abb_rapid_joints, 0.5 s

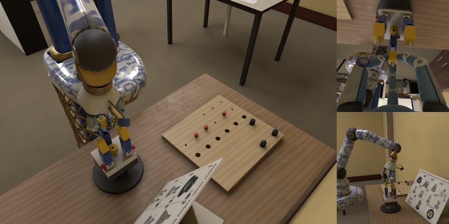R joints 35 22 18 95 -12 82 103, 412 -164 230, -32 0 -95, -42 -90 14, 16, tips 0 -18 146, 15 8 146, -11 5 144. Torso joints 570. Base. Camera 873 -322 704, -54 45 -71, 66 75 -2
MoveAbsJ [34.5,22.4,17.6,95.0,-12.0,82.2,102.9], vmax, fine, tool0;
g_MoveTo 15.7;
Set_thumb [0.0,-17.9,145.7];
Set_index [15.2,8.4,146.2];
Set_middle [-11.0,5.4,144.2];
Set_torso [570.5];
Set_base [0.0,0.0,0.0];

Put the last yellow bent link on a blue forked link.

MoveAbsJ [33.7,22.4,17.1,96.1,-12.8,81.1,105.4], vmax, fine, tool0;
g_MoveTo 0.4;
Set_thumb [0.0,-3.8,139.7];
Set_index [3.2,-5.5,138.2];
Set_middle [-7.8,3.6,143.1];
Set_base [0.0,-0.1,0.0];
